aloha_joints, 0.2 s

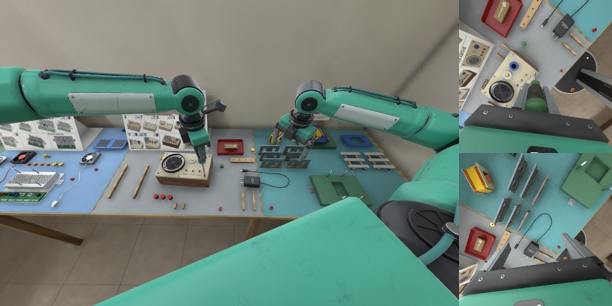R joints 76 79 -73 129 90 -94 -61, 425 -373 185, 0 0 -100, -94 -34 0, 110. L joints 108 12 -101 104 104 -77 4, 482 -57 222, 1 -3 -100, -100 -8 -1, 29. Torso joints 625. Base. Head -20 49. Camera 128 -29 611, 62 -23 -75, -34 -94 0
[1.877, 0.210, -1.770, 1.813, 1.822, -1.346, 0.063, 0.26, 1.329, 1.377, -1.270, 2.245, 1.570, -1.644, -1.057, 1.00, 0.625, 0.000, 0.000, 0.000, -0.351, 0.849]

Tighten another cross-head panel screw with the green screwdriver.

[1.833, 0.220, -1.731, 1.809, 1.806, -1.379, -0.452, 0.00, 1.329, 1.377, -1.269, 2.244, 1.571, -1.645, -1.058, 1.00, 0.625, 0.000, 0.000, 0.000, -0.352, 0.849]
